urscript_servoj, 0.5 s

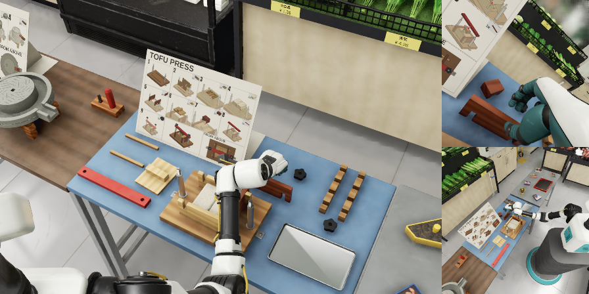R joints 22 23 87 0 -66 30, 568 -444 90, 15 -9 -98, 85 -49 18, 26, tips 15 26 124, 24 67 125, 6 68 125, -10 40 66, -21 39 59. Torso joints 357. Base. Camera -284 -354 1228, 65 4 -76, 1 -100 -4
servoj([0.3912, 0.4038, 1.5181, -0.0029, -1.1559, 0.5242])
rq_move(185)
set_thumb([0.015, 0.026, 0.124])
set_index([0.024, 0.067, 0.125])
set_middle([0.006, 0.068, 0.125])
set_ring([-0.010, 0.040, 0.066])
set_little([-0.021, 0.039, 0.059])
set_torso([0.357])
set_base([0.000, 0.000, 0.0000])

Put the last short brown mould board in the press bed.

servoj([0.3765, 0.3887, 1.4648, -0.0203, -1.0905, 0.5320])
rq_move(171)
set_thumb([0.015, 0.023, 0.124])
set_index([0.024, 0.070, 0.125])
set_middle([0.006, 0.071, 0.125])
set_little([-0.022, 0.039, 0.059])
set_base([0.000, 0.000, 0.0002])
